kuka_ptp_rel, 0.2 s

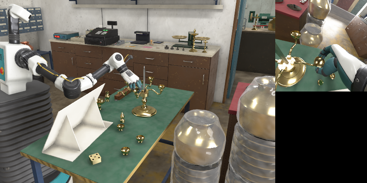R joints 25 66 93 29 -95 93, 475 -653 213, 26 0 -96, -3 -100 -1, 38, tips 15 19 124, 23 72 125, 6 71 124, -10 43 56, -22 42 51. Torso joints 238. Base. Camera -533 -1572 740, 69 62 -37, 67 -75 -1

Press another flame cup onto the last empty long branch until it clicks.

PTP_REL {A1 -0.14, A2 -0.26, A3 -0.35, A4 -0.26, A5 0.40, A6 -0.10}
GRIP(23.0)
